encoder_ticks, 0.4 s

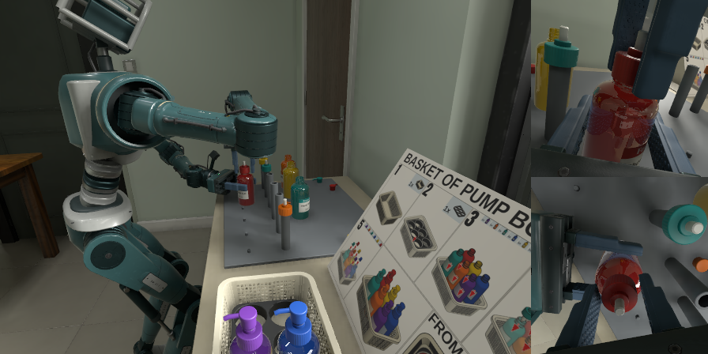R joints 75 61 -73 132 -93 98 17, 334 -219 945, 0 0 -100, 80 -60 0, 40. L joints 40 8 -95 101 -51 -37 -89, 339 -227 895, 51 -86 0, -86 -51 0, 53. Torso joints 377. Base. Camera -114 -1010 1241, 52 78 -34, 82 -57 -4
2902,2743,1216,3551,991,3160,2238,40,2507,2136,968,3196,1467,1632,1034,53,377,0,0,2048

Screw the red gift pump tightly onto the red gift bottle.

2896,2742,1223,3552,989,3162,1685,40,2505,2136,969,3194,1464,1633,1036,43,377,0,0,2048
